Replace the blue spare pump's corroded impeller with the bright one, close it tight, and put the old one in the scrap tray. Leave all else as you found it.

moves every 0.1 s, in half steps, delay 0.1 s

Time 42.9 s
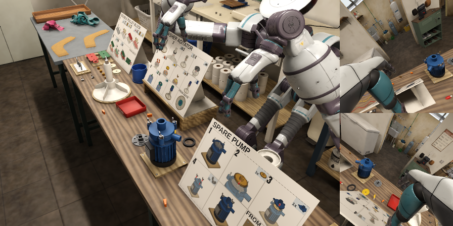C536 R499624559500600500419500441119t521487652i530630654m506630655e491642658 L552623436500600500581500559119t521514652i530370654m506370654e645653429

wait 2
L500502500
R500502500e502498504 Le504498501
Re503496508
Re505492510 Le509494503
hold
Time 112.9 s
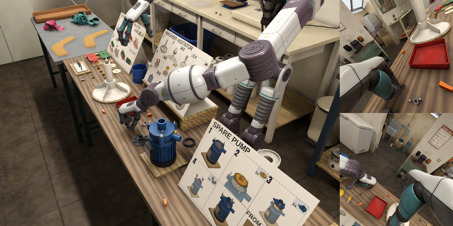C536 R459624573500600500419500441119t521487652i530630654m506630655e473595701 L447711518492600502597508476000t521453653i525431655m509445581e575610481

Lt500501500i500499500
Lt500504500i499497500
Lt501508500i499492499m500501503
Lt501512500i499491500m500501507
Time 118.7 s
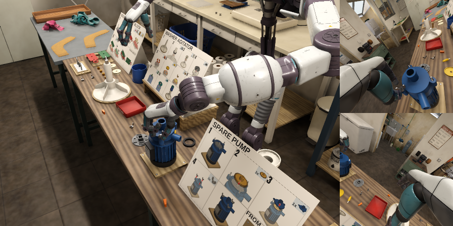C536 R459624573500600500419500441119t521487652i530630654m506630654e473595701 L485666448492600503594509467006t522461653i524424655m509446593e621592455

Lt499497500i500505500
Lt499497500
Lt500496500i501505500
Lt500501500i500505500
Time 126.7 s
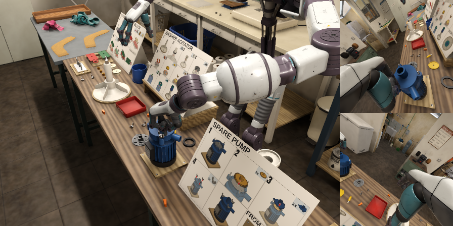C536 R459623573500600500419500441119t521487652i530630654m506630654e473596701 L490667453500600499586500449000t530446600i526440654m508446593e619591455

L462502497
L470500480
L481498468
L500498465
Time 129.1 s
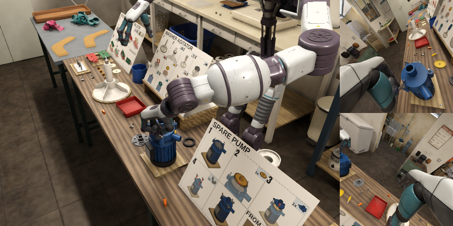C536 R458624573500600500419500441119t521487652i530630654m506630654e473595701 L484666446500600500586500449000t530446600i526441653m508446593e611592457

L504440501501488501500
L509456503503478503500
L507468504502472504500e541472486
L507472501502468504500e542468488
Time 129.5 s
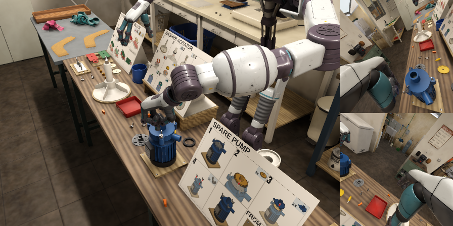C536 R459624573500600500419500441119t521487652i530630654m506630655e473595701 L485655447499600500591501459000t530446600i526441653m508446593e615588456

L510478504502470504500e541472489
L511480505502474504500e537476491
L507488504500484503500
L501494501501494501500
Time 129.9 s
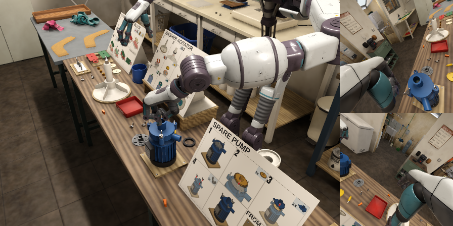C536 R459624573500600500419500441119t521487652i530630654m506630655e473596701 L487651448496600501597504478000t530446600i526441653m508446593e624582453

hold
hold
hold
hold
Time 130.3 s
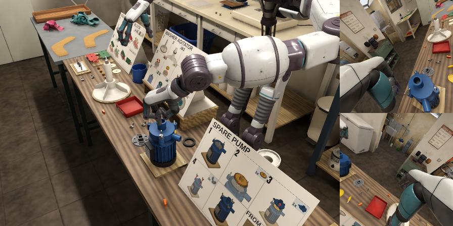C536 R458624573500600500419500441119t521487652i530630654m506630655e473596701 L487651447496600501598504479000t530446600i526441653m508446593e624581453

L503500500
L503500500
L501500499
hold
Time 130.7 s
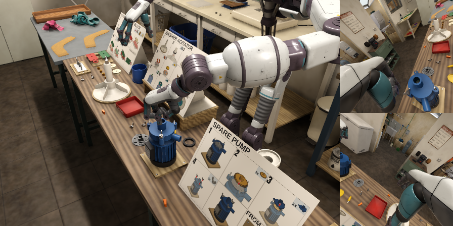C536 R459624573500600500419500441119t521487652i530630654m506630654e473595701 L487651447496600501598504479000t530446600i526441653m508446593e625581453

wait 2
Lt500499502i499495501
Lt499501521i497480505
Lt496522546i496455505
Lt492550549i496443500
Lt493563529i498450495
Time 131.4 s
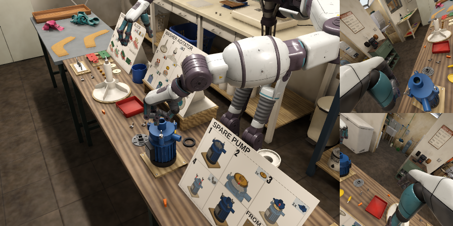C536 R459624573500600500419500441119t521487652i530630654m506630655e473596701 L487651447496600501598504479008t527456635i522410659m508446593e625581453

Lt497546507
Lt499520498i500486496
Lt500508498
hold
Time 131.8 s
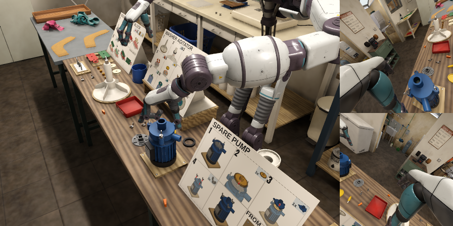C536 R459624573500600500419500441119t521487652i530630654m506630655e473596701 L487651447496600501598504479081t522510653i521372653m508446593e625581453

hold
hold
hold
L500504500500494500500t500496501i500504501
L501510501500488503500t500493502i500507501
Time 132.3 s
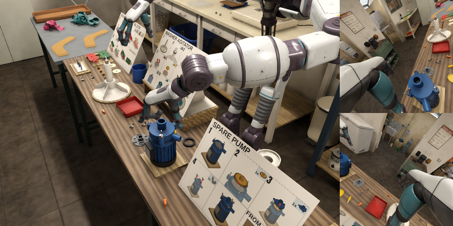C536 R459624573500600500419500441119t521487652i530630654m506630655e473596701 L487651447496600501598504479084t521514652i521374654m508446593e625581453

L501510501500486503500t500491501i500509500
L500508500500484503500t500490501i500507499
L499508501499484501500t500489500i500505498
L499510501499484501500t500489500i500505499
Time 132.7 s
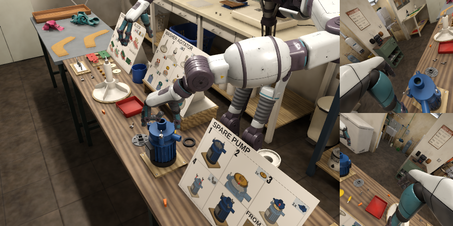C536 R459623573500600500419500441119t521487652i530630654m506630654e473596701 L487653447494600501599506490066t522502654i522387655m508446593e627580453

L499508501500484503500t500490500i500507500
L501508501500484503500t500490500i500510500
L503510500500486503500t500490500i500511500e504488498
L500508500500486503500t500491500i500511500
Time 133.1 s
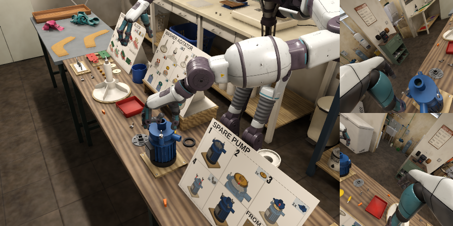C536 R459624573500600500419500441119t521487652i530630654m506630654e473596701 L487654448493600500600507502048t522489654i522396655m508446593e628579452

L500508500499486501500t499491500i500511500
L500510500499488501500t500491500i501511500
Lt500491500i501511500
L500502500t500490499i501511500
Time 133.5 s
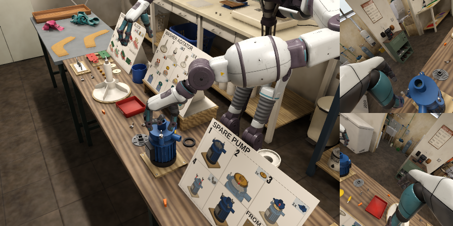C536 R459624573500600500419500441119t521487652i530630654m506630655e473596701 L487656448491600499599509511030t521478654i522410655m509446593e628578452

Lt500490499i501510500
Lt500490500i500505500
Lt500501500i500501500
Lt501492498i502511497m500500498
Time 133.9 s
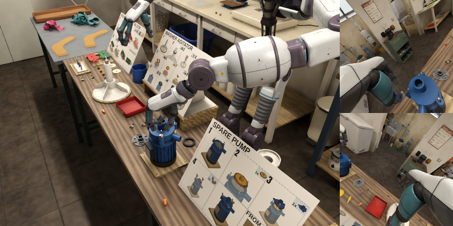C536 R459624573500600500419500441119t521487652i530630654m506630655e473596701 L487656448491600499599509511013t521466653i523420655m509446593e628578452

Lt500499500i500501500m500500499
Lt500497501m500500501
Lt499499501m500500501
Lt500491498i501509498m500500499
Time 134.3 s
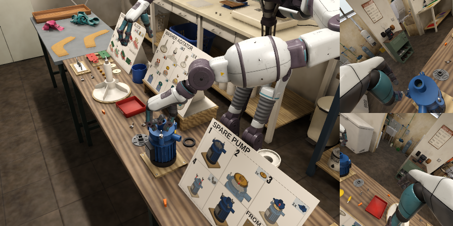C536 R459624573500600500419500441119t521487652i530630654m506630655e473596701 L487656448491600499599509511010t522464653i523422655m509446593e628578452

L500516500500496500500t500498500i500499500m500500499
L497538500500494500500m500500501
L497548500500494500500m500500501
L499538499
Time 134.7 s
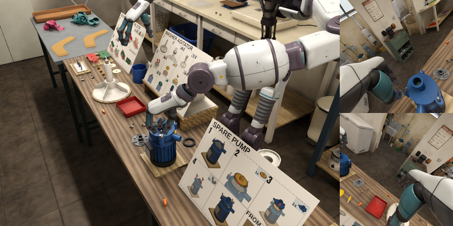C536 R459624573500600500419500441119t521487652i530630654m506630655e473596701 L487661448491600499599509513007t521462653i524422654m509446593e628579452

L500520500
hold
L501500501500500500500
hold
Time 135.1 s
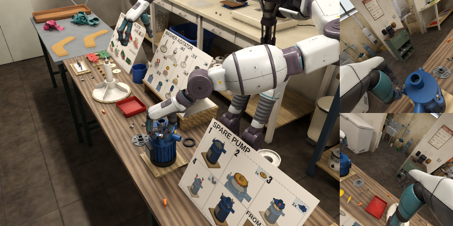C536 R459624573500600500419500441119t521487652i530630654m506630654e473596701 L487665447491600498599509514008t521462653i523421655m509446593e627582453

Lt500498500
Lt500494500i500503500
Lt500494500i500504500
Lt500494500
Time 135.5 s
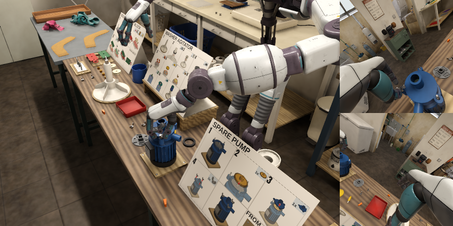C536 R459624573500600500419500441119t521487652i530630654m506630654e473596701 L487665448491600499599509514004t521459654i523423655m509446593e627582453

Lt500495500i501504500
Lt500495500i501504501
Lt500495499i500504500
Lt500495500i500505500
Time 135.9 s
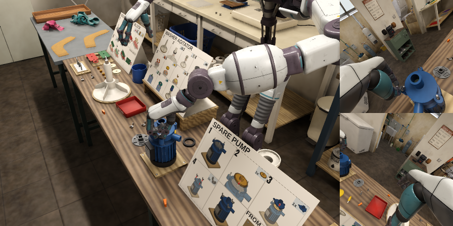C536 R459624573500600500419500441119t521487652i530630654m506630655e473596701 L487665448491600499599509514000t521453654i524428655m509446593e627582453

Lt500499499i500503499
Lt501496498i501505498m500500499
Lt501492497i501508497m500501496
L500488500t501494498i501506498
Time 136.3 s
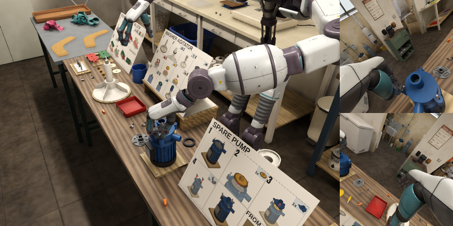C536 R459624573500600500419500441119t521487652i530630654m506630654e473596701 L487665447491600499599509514000t521452653i524430655m509446592e627582453

L500470500i500504499m500500496e503480500
L500460500i501505499m500500496
L500462500t502494498i501506498m500500496
L501484501m500500496
